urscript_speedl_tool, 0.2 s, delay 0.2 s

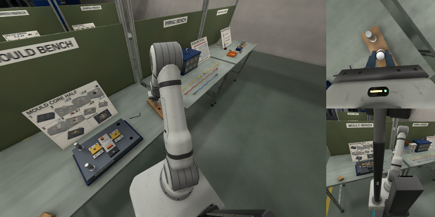R -67 630 692, -8 92 38, 98 1 20, 25. Base. Head -29 47. Camera 714, 0 73 68, 100 0 0

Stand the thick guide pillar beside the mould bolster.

speedl(in_tool([0.026, -0.004, -0.063, 0.00, 0.00, 0.00]), a=5)
rq_move(252)
set_base([0.000, 0.000, 0.00])
set_head([0.00, 0.00])
